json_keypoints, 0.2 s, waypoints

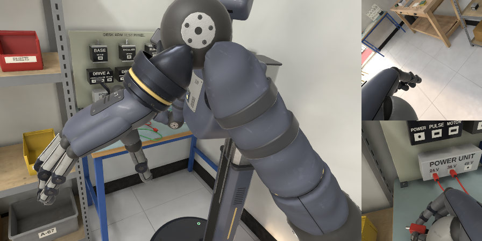R 499 -479 103, 66 -8 -75, -17 -98 -5, 3, tips 15 33 124, 16 56 126, 7 45 63, -10 41 57, -22 42 51. L 389 470 441, 0 0 -100, -100 0 0, 96, tips 15 12 123, 21 -106 124, 4 -106 125, -13 -107 122, -28 -104 102. Base. Camera 360 731 666, -24 -86 -46, -97 22 9
{"right": {"points": [420.1, -469.8, 192.9, 501.1, -467.6, 103.7, 497.3, -490.2, 102.6], "thumb": [15.3, 32.5, 124.3], "index": [16.2, 56.5, 125.5], "middle": [6.8, 44.5, 63.4], "ring": [-10.1, 41.4, 57.0], "little": [-21.7, 41.7, 51.5]}, "left": {"points": [389.0, 470.1, 561.4, 330.9, 470.1, 441.4, 446.9, 470.1, 441.4], "thumb": [15.0, 12.0, 123.1], "index": [21.1, -105.6, 124.2], "middle": [4.0, -106.2, 125.3], "ring": [-12.6, -106.9, 121.5], "little": [-28.1, -104.4, 102.2]}, "base": [0.0, 0.0, 0.000]}

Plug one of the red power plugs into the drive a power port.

{"right": {"points": [421.1, -474.2, 214.1, 501.7, -482.7, 125.0, 495.1, -501.5, 123.1], "thumb": [16.3, 45.4, 120.4], "index": [17.9, 43.7, 120.8], "middle": [6.7, 44.7, 63.3], "ring": [-10.5, 41.7, 56.8], "little": [-21.4, 41.8, 51.4]}, "left": {"points": [388.9, 470.3, 561.5, 330.9, 470.3, 441.5, 446.9, 470.2, 441.5]}, "base": [0.0, -0.1, 0.000]}
